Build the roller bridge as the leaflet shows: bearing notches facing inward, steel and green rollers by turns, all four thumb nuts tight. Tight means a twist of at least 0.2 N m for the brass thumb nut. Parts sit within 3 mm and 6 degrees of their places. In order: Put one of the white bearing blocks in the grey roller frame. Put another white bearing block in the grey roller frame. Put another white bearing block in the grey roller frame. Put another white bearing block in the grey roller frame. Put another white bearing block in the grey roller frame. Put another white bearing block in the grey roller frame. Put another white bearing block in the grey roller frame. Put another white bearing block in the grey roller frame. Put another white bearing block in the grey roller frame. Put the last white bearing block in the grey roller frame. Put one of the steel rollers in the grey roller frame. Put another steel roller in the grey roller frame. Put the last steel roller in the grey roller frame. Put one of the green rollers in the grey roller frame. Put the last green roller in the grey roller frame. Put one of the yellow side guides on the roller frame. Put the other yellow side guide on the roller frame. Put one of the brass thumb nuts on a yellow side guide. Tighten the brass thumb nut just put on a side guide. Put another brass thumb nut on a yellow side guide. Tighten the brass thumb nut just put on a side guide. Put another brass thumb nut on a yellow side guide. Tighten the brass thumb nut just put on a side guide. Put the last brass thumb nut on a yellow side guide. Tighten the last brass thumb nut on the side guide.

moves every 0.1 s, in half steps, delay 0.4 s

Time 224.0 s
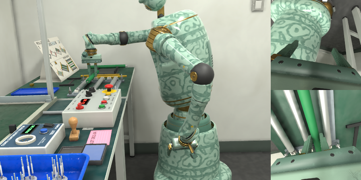C515 R431588672499600500400499507024e476539729 L547673584492577563401501486110e562562529

R499496502
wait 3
R501498491
R500500478
R499502461
R497504446
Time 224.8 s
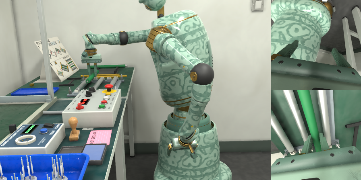C515 R431588673500600500400500507024e476539729 L547673584492577563401501486110e562562529

R497504438500500500500
R497502438
R497504453
R500510471
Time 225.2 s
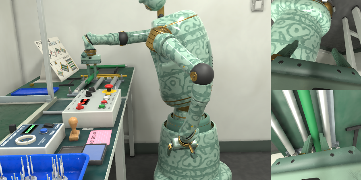C515 R431589668500600500400500507024e475539725 L547673584492577563401501486110e562562529

R501514487
R502516497
R500516500
R499514502
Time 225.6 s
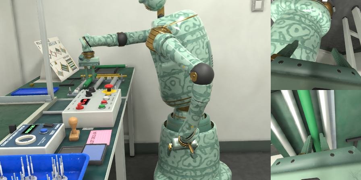C515 R430591656500600500400500507024e474539712 L547673584492577563401501486110e562562529

R502508501
R502504501
hold
hold
